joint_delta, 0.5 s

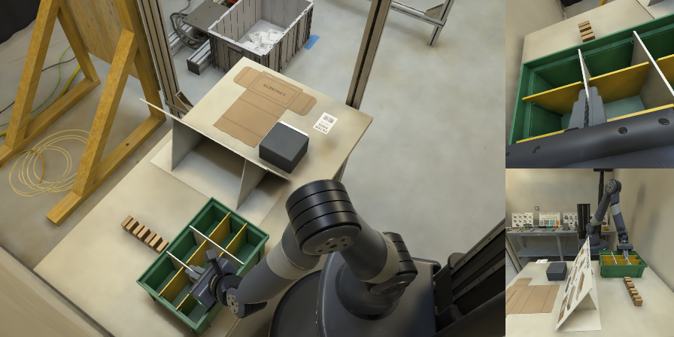R joints -24 35 118 74 -39 147, 502 51 105, 71 -35 -61, -45 -90 0, 2. Torso joints 486. Base. Camera 279 384 1143, 10 -54 -84, -98 -18 -1

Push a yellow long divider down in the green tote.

R500503502495499506526 B500500500
